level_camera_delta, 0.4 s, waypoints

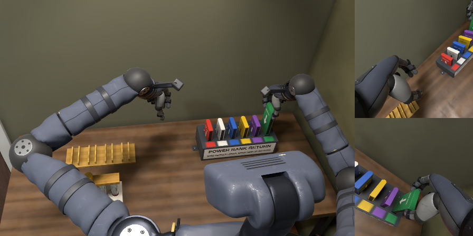R 366 863 893, 1 100 -2, -15 2 99, 48, tips 15 14 124, 24 77 125, 6 78 125, -10 43 56, -22 42 51. L -13 777 790, 18 98 -5, -18 -2 -98, 39, tips 15 -20 124, 23 -74 125, 6 -74 125, -10 -40 66, -21 -39 60. Camera 1039, 3 72 70, 100 -4 0

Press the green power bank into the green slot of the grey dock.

R500535498500500500485t501518497i498490499m501492498r500499501l500500500 L500500500500500500499t500500500i500500500m500500500r500500500l500500500
